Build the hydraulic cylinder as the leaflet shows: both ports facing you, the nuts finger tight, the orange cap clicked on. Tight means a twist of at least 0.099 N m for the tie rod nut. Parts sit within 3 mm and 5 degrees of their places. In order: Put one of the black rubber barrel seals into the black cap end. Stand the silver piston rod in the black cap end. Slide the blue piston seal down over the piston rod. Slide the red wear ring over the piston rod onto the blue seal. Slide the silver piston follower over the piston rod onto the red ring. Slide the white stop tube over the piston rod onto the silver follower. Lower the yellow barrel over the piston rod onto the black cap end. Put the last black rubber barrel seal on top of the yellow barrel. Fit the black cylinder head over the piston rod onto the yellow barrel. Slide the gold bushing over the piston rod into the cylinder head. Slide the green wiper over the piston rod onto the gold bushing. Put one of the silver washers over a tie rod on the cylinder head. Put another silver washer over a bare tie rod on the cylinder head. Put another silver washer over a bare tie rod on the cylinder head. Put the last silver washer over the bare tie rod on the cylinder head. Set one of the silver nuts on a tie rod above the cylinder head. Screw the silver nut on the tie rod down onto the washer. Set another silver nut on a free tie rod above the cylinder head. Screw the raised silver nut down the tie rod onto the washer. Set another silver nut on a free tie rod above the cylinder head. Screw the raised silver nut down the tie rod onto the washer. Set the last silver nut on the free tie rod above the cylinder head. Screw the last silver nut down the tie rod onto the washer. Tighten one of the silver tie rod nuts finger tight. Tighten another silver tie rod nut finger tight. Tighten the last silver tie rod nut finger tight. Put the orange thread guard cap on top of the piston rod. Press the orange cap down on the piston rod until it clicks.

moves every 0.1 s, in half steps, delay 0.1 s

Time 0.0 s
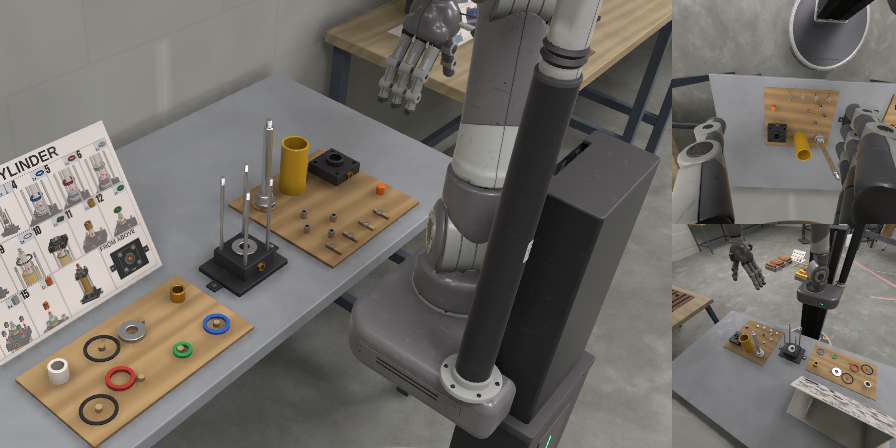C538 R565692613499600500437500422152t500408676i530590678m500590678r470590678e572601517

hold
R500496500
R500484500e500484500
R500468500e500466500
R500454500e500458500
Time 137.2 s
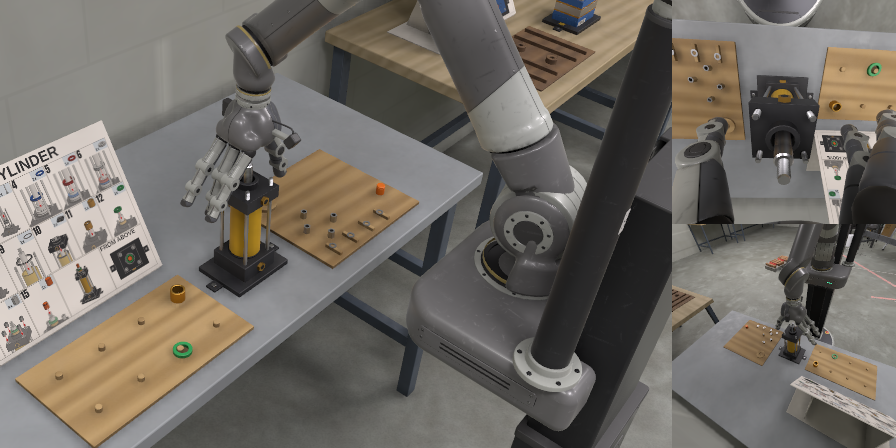C538 R484727565497600499437497422152t500409676i530622660m500591678r470621660e542593516

R500490500t500499500m500499500
R502474501r500501499
R502452501t500505500m500495500
R500430500
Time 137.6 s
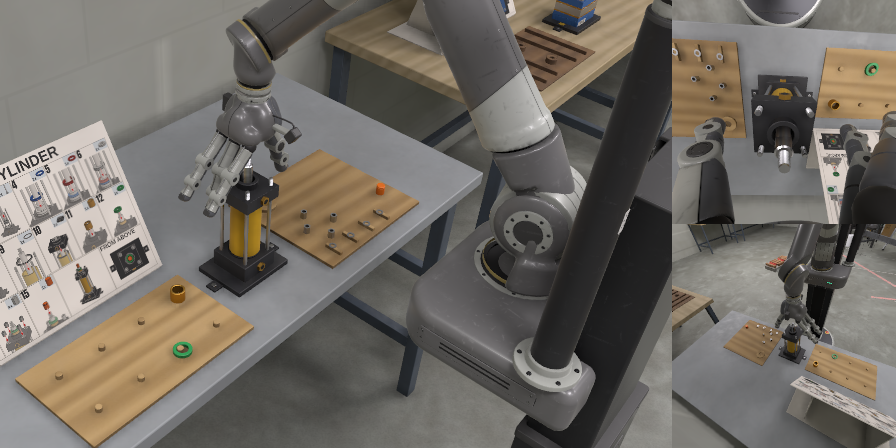C538 R484723565497600499437497422152t500408676i530624657m500589679r470624657e544592515

R495416493t500511499m500489499
R487408487498500499500t500503501m500495501r500499501
R470424471t500511503i500495504m500482504r500495505
R447458447t500504499i500500499m500496499r500501500
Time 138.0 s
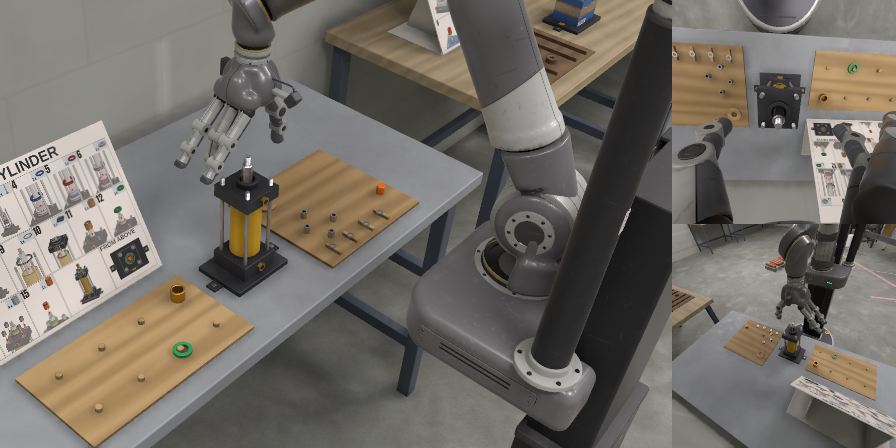C538 R482704563496600499437497422140t500416677i530624657m500580679r470624657e551587511

R432490432498500499500t500508499m500494498e472508477
R427512428t500506498i500503497m500497497r500502498e462516480
R432532432t500507499i500502499m500491499e457522486
R441550439499498502500t500508499m500489499e454524491
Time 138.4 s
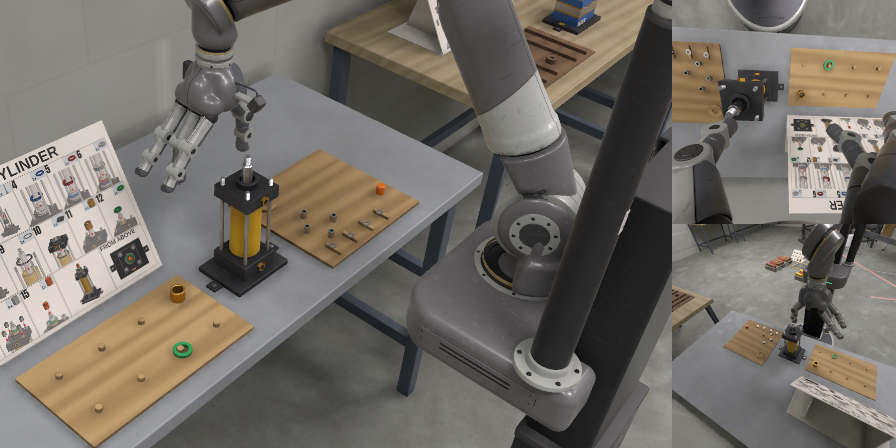C538 R468703548497600499437497422121t500425676i530624657m500569678r470623658e546588506

R451566450t500509500m500488500e453528495
R463582463497500503500t500508500m500488500e453532501
R476594478t500508500m500487500
R491600492t500508500m500488500
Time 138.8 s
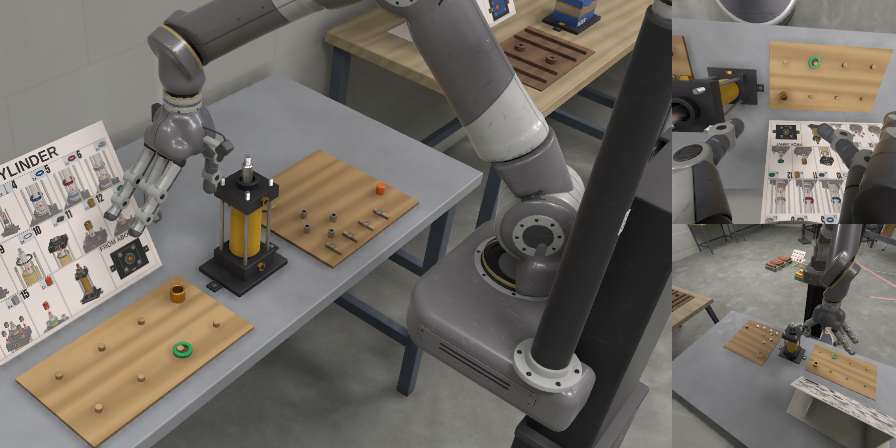C538 R458719538497600497437496422097t500434676i530625657m500555678r470622659e535595505

R498602499t500508500m500488500
R500602500t500509500m500490500
R502600501499500502500t500509500m500488500
R502598504t500510500m500495500
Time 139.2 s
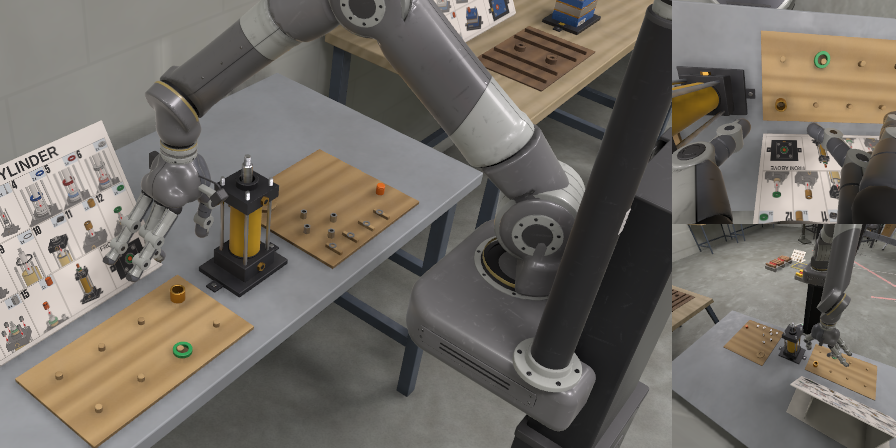C538 R457742537497600497437496422074t500443676i530625657m500541678r470622659e525604508

R503582503t500511500m500495500
R503558500t500511500m500495500
R503534503500500503500t500512500
R503516503t500512500
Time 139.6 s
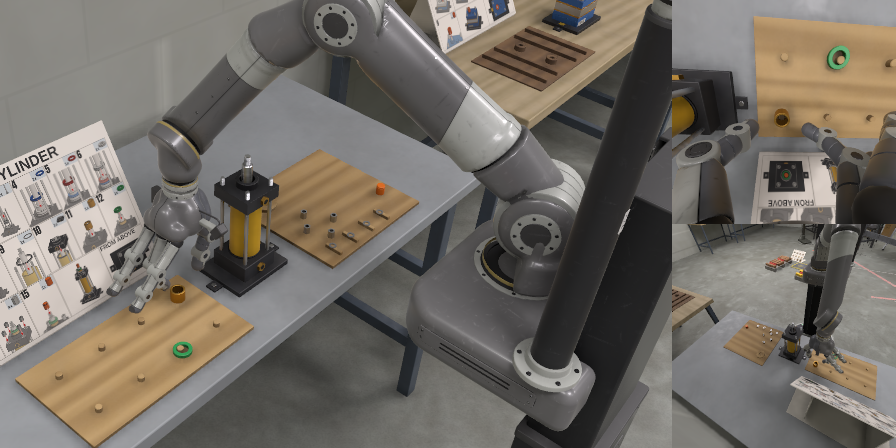C538 R457758537497600496437495422055t500455676i530625657m500534678r470622659e518614512

R502506501t500507498i500497502m500488497r500501499e497502497
Rt500516496i500494505m500474492r500498502e497502495
Rt500504500i500501499m500497500r500503498
Rt500500501m500511503r500504496
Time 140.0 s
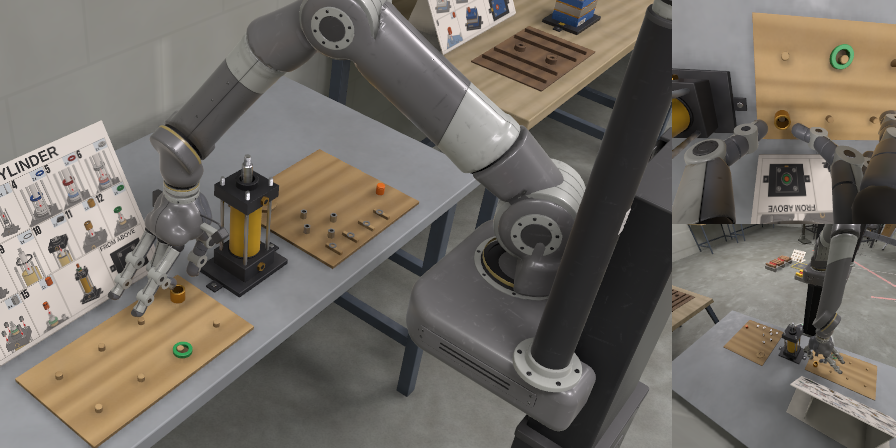C538 R457759537496600496437495422024t500469674i530621660m500516674r470621661e517615512

hold
Rr500502498
hold
hold
hold
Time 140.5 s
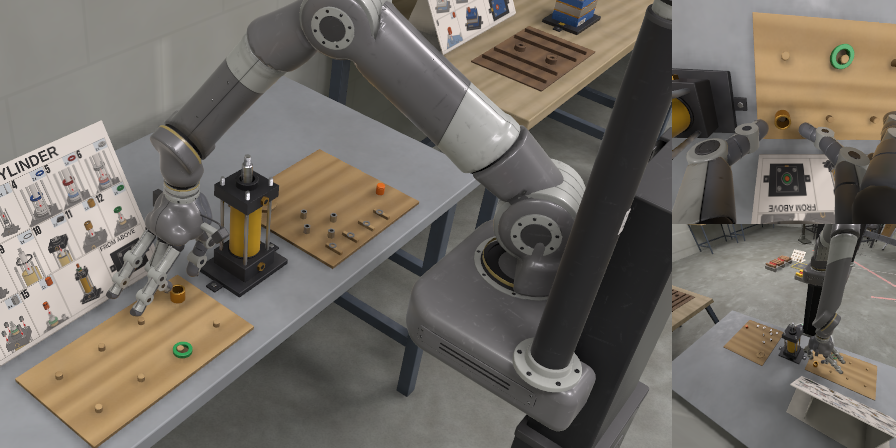C538 R457759538496600496437495422041t500467676i530624657m500531678r470625657e517615512

R496512502
R493526505
R493530505
R496528502
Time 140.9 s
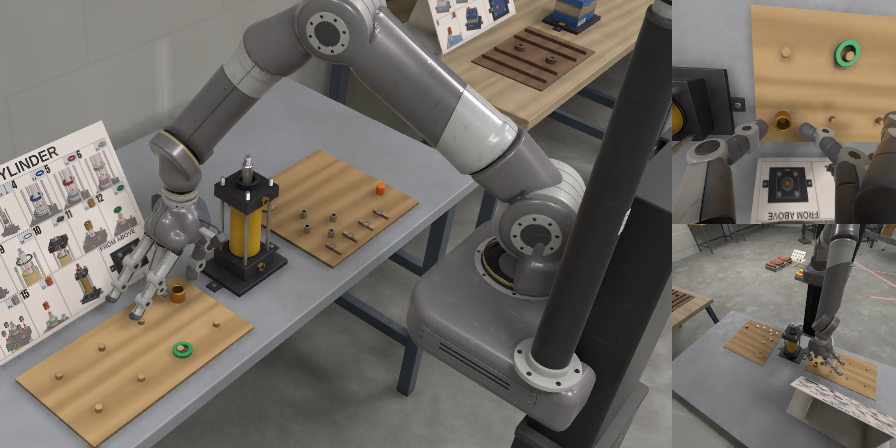C538 R456763538496600496437495422041t500467676i530624657m500531678r470625657e516617513

R500522500
R500514500
R500506500
hold
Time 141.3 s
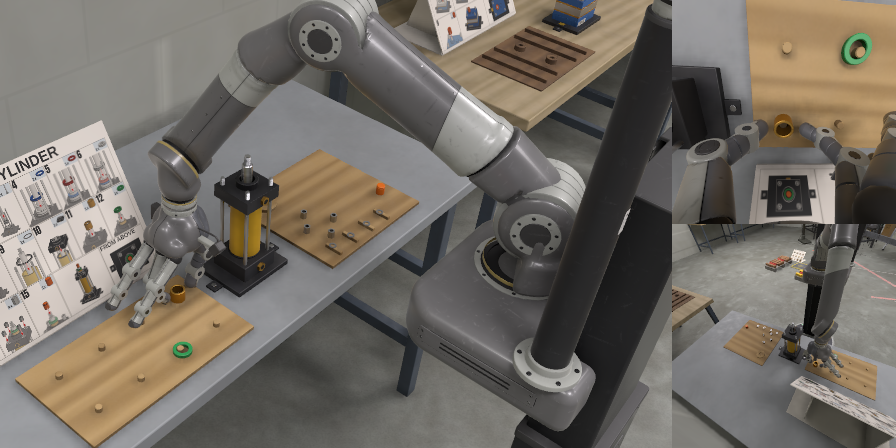C538 R456767538496600496437495422041t500467676i530624657m500531678r470625657e513621514

hold
Rt500504500m500496500
hold
Rt500505500m500496500
Rt500504500m500496500
Rt500504500m500496500
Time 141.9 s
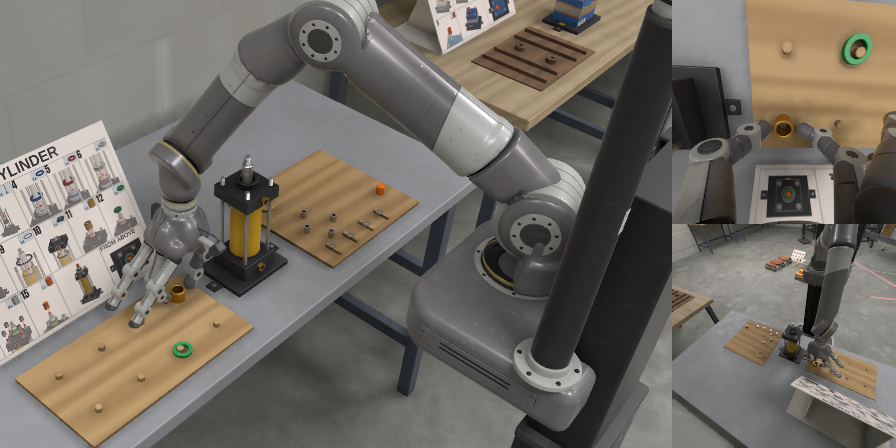C538 R456767538496600496437495422033t500471676i530624657m500527678r470625657e514621514

Rt500504500m500496500
Rt500504500m500496500
Rt500504500m500496500
Rt500501500m500499500
Rt500503499i500498502m500495498r500497502
Rt500506498i500493506m500490497r500493506
Rt500507497m500489496r500492506
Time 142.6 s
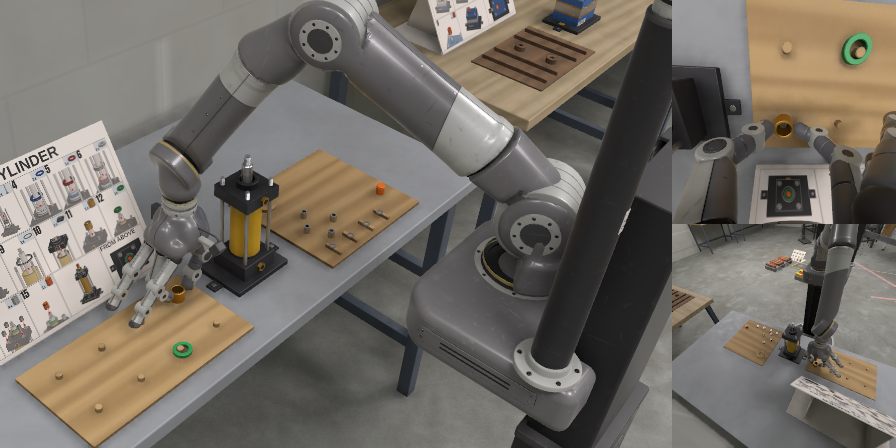C538 R456767538496600496437495422024t500475676i530624658m500523678r470623658e514620514

Rt500508497i500492506m500488496r500492506
R500498500i500492506r500492506
R500484500t500507498i500492506r500492505
R500464500i500492505r500492505
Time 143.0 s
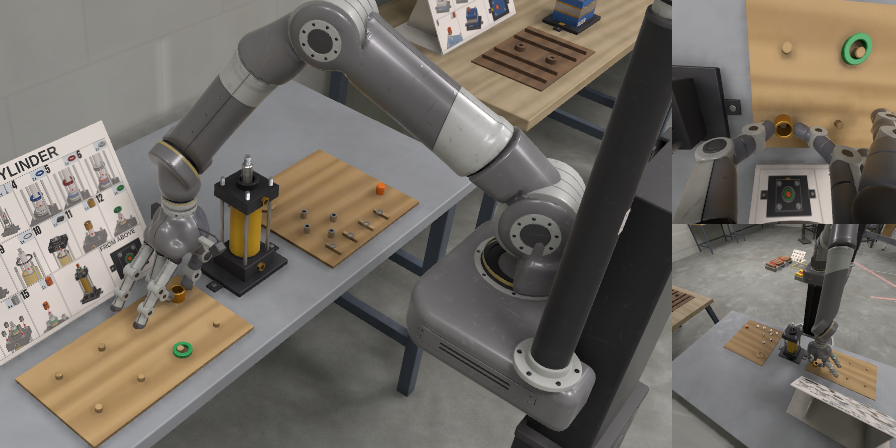C538 R456767538496600496437495422023t500476675i530614666m500522678r470613666e514620514

R501442498i500492505r500492505
R503426500i500492505r500493504
R502412501i500492505r500493504
R502404501i500492504r500493504e538450479
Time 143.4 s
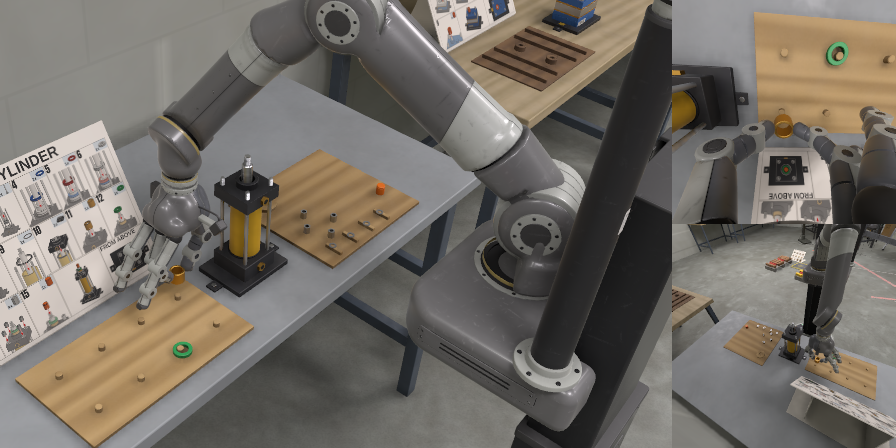C538 R456753538495600497437495422023t500476675i530604672m500522678r470603672e519613512

R502400501i500495502r500494503e539452477
R502400501i500497501r500494503e541456481
R508402509i500497501e541458487
R517406517e545460492
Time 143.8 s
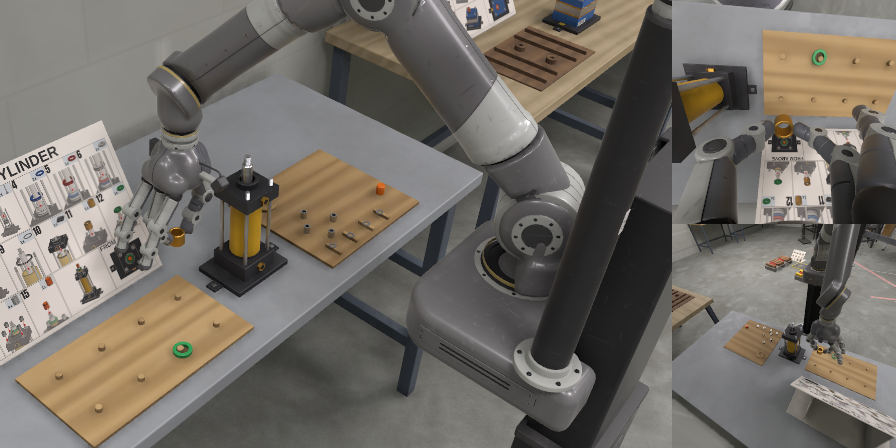C538 R456730539495600497437494422023t500476675i530597675m500522678r470596675e528602508

R527412527e547464496
R537420537
R548432549
R557442556
